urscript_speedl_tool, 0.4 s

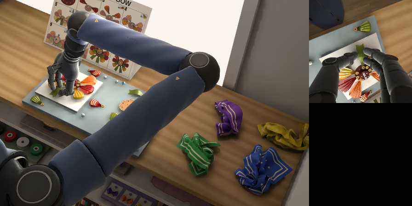R -246 1360 1317, -29 96 6, -55 -22 80, 12, tips 0 -17 177, 15 17 179, -15 18 178. Camera 1416, 6 73 68, 100 -8 0

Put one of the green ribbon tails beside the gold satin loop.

speedl(in_tool([0.000, 0.000, 0.000, 0.00, 0.00, 0.00]), a=5)
rq_move(231)
set_thumb([0.000, -0.013, 0.001])
set_index([0.000, 0.013, 0.004])
set_middle([0.000, 0.004, 0.002])
